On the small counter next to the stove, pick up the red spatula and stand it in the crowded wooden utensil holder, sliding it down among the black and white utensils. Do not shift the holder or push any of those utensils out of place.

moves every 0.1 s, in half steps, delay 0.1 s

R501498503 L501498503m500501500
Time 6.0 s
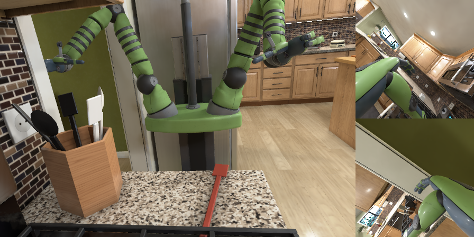C520 R392514454580505441441502420118t515472641i523610644m506610644e418462563 L566516402434505425431534563118t515527641i523390644m506390644e601463528

L494504499504498500500t500495502i500506500m500506500
L485514494510496498500t500489502i500512500m500512500
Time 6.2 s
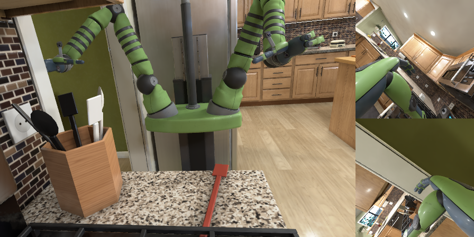C520 R392514454580505441441502420118t515472641i523610644m506610644e418462563 L566516402434505425431534563118t515527641i523390644m506390644e601463528

L472524488518492496500t500489502i500512500m500512500
L463534481525488495500t500491503i500512500m500512500
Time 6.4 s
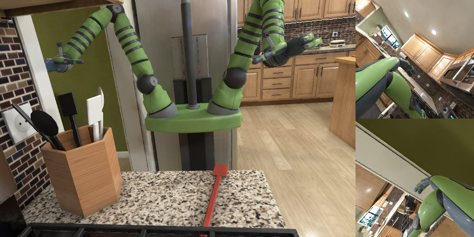C520 R392514454580505441441502420118t515472641i523610644m506610644e418462563 L564517402435507424430532563106t515520643i523399644m506398644e601463528

L451542477532484494500t500490500i500512500m500512500
L444550473537482494500i500512500m500512500
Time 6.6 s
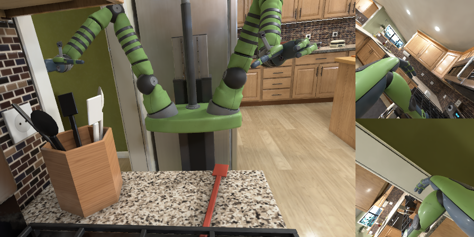C520 R392514454580505441441502420118t515472641i523610644m506610644e418462563 L561521400438514423428529563095t515516645i523405644m506405644e601463527

L440552471539480493500t500495498i500512500m500512500
L439554471540480492500t500496500i500512500m500512500
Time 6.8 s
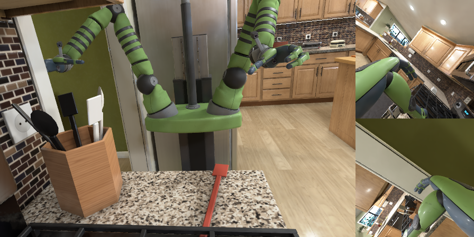C520 R392514454580505441441502420118t515472641i523610644m506610644e418462563 L557526397443524422425523562080t515508644i523413644m506413644e600463525

L439554471541482490500t500493499i500512500m500512500
L439556471543482491500t500490499i500512500m500512500
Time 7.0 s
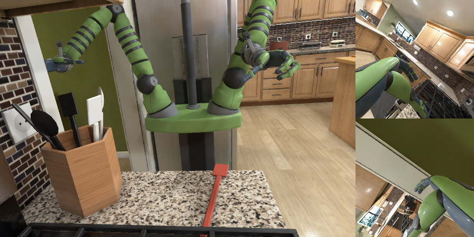C520 R392514454580505441441502420118t515472641i523610644m506610644e418462563 L552531394448534422422518560073t515509645i523421644m506421644e598463521

L441554470543482491500t500493501i500512500m500512500
L443556471543482491500t500491501i500505500m500505500
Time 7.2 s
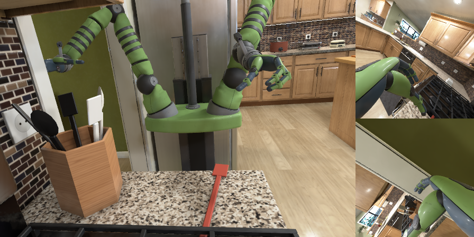C520 R392514454580505441441502420118t515472641i523610644m506610644e418462563 L547536392453545424419513558059t515503644i523429644m506429644e596463516

L445554472541482490500t500488502i500505500m500505500
L445556472541482490500t500488501i500503500m500503500
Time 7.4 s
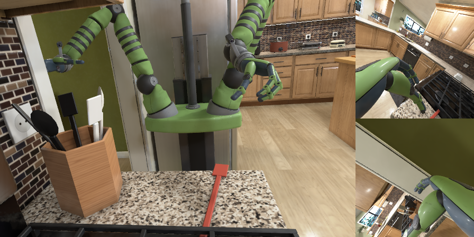C520 R392514454580505441441502420118t515472641i523610644m506610644e418462563 L542542389458556428417508555050t515498645i523433644m506433644e592464510

R502498501 L448554471543484491500t500488501
L449554472544484489500t500497500i500503499m500502499
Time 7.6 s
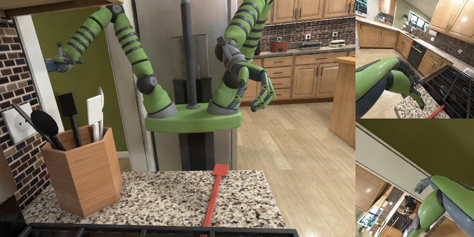C520 R392514454580505441440502420118t515472641i523610644m506610644e418462563 L537547387464565433414505551039t515490646i523435644m506435644e588465503

L454554472544486489500t500485502i499510497m500506498
L455554474542486488500t500496500i500499500m501500500
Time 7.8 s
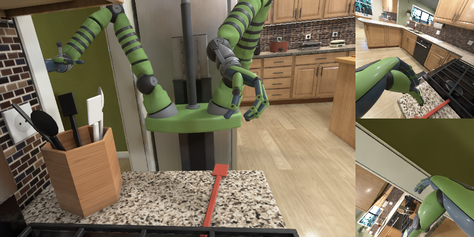C520 R392514454580505441440502420118t515472641i523610644m506610644e418462563 L533552384469574441412501547034t515486646i523437643m506436643e584467497

L457554474542488488500t500489501i499504499m500502500
L461554475542490488500t500503499i501494502m500497501
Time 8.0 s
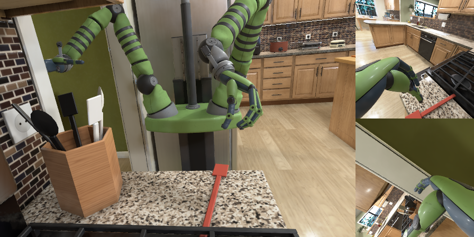C520 R392514454580505441440502420118t515472641i523610644m506610644e418462563 L530557383474582450410498544025t515480647i523440643m506438643e579470490

L465556477544490489500
L466556478545490487500
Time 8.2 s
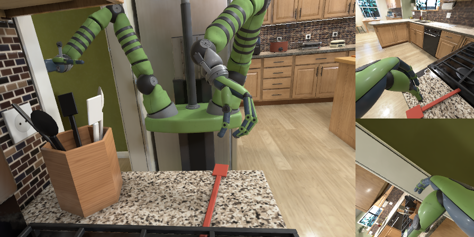C520 R392514454580505441441502420118t515472641i523610644m506610644e418462563 L527563381479589460409496541026t515479647i523439643m506438643e574474483

L466560478545492487500i500499500
L469566477543492486500
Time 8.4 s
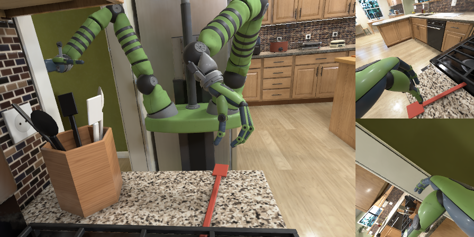C520 R392514454580505441440502420118t515472641i523610644m506610644e418462563 L524568379483594472407495537030t515481647i523436644m506436643e569479476

L473570479540494489500
L478570482535494489500
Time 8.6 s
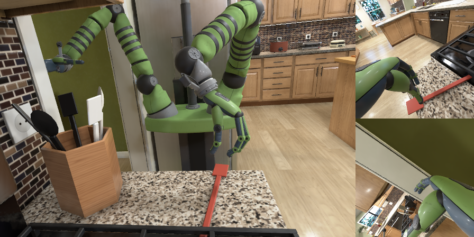C520 R392514454580505441440502420118t515472641i523610644m506610644e418462563 L521574378488598484406494534030t515482647i523436644m506436643e564486469

L486562488529496492500
L492554494522498493500
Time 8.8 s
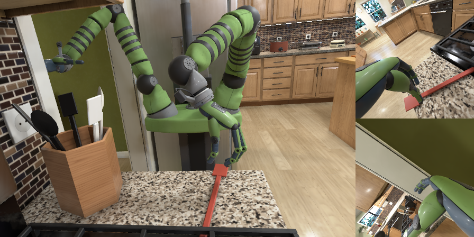C520 R392515454580505441441502420118t515472641i523610644m506610644e418462563 L519580377491599494405494532030t515482647i523436644m506436643e559493463

L497538496513498496500
hold
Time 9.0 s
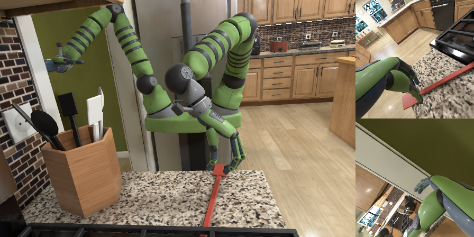C520 R392515454580505441441502420118t515472641i523610644m506610644e418462563 L519585377493600500405493531030t515482647i523436644m506436643e556498459

hold
hold
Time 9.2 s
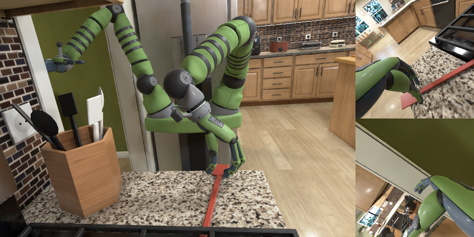C520 R392515454580505441441502420118t515472641i523610644m506610644e418462563 L518586377494600502405493531030t515482647i523436644m506436643e554501457

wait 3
L503496504
hold
hold
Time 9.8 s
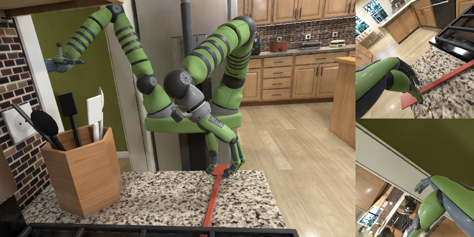C520 R392514454580505441441502420118t515472641i523610644m506610644e418462563 L519586377494600502405494530030t515482647i523436644m506436643e554501457

hold
Lt500498500i500503500m500502500
L503502499t500496500i500502499m500501500
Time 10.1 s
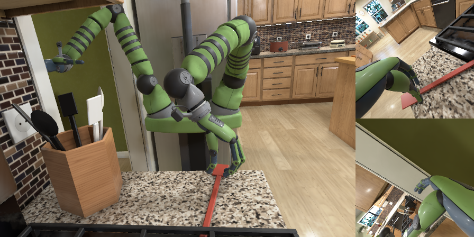C520 R392514454580505441441502420118t515472641i523610644m506610644e418462563 L519586377494600502405494530030t515482647i523436644m506436643e554501457

L503504499t500498500i500502500m500502500
L502508496501500503500t500496500i500503499
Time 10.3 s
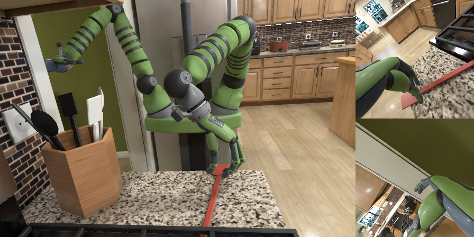C520 R392514454580505441441502420118t515472641i523610644m506610644e418462563 L519586377494600502405493530026t515479647i523439643m506438643e554501457

L502508496t500491500i499506499m500503499
L502508496t500501500i500500501m500501500
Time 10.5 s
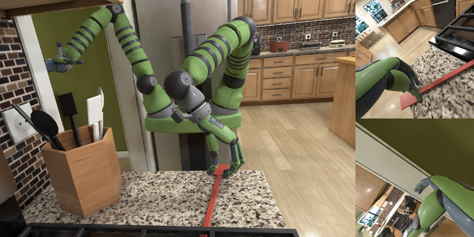C520 R392515454580505441441502420118t515472641i523610644m506610644e418462563 L519587376494600502405493530025t515479647i523439643m506438643e554501457

L501508498t499500500i500500501m500502501
L500508500t500503500m500502501
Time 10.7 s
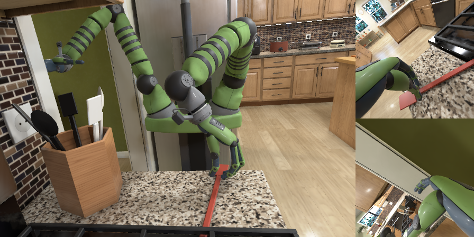C520 R392514454580505441441502420118t515472641i523610644m506610644e418462563 L518588376493600502405492530020t515476647i523441643m506440643e554502456

L502510501i500501500
L502512501
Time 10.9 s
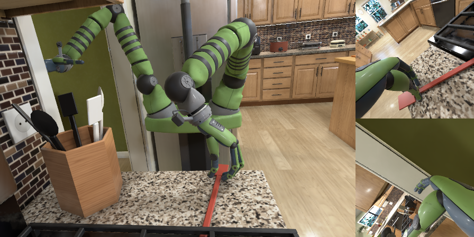C520 R392514454580505441441502420118t515472641i523610644m506610644e418462563 L518589376493600502405492530021t515477647i523441644m506441644e554502456

L504512502
L502512501
